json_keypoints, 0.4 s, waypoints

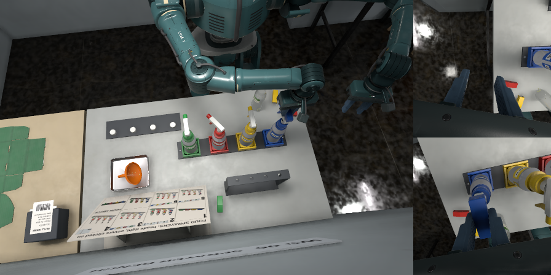R 412 152 250, 0 0 -100, 3 -100 0, 21. L 434 374 254, 14 -4 -99, -26 -97 0, 40. Base. Camera 749 -167 1021, -34 3 -94, 13 99 -1
{"right": {"points": [412.2, 152.2, 369.5, 411.3, 172.1, 249.5, 412.4, 131.4, 249.6]}, "left": {"points": [417.9, 378.7, 372.9, 426.6, 345.3, 254.0, 442.0, 403.6, 254.1]}, "base": [0.0, 0.0, 0.000]}

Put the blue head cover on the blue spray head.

{"right": {"points": [412.8, 152.9, 368.1, 412.1, 162.5, 248.1, 412.7, 142.5, 248.1]}, "left": {"points": [416.8, 379.2, 372.7, 426.3, 345.3, 254.0, 441.6, 403.7, 253.9]}, "base": [0.1, 0.2, 0.000]}
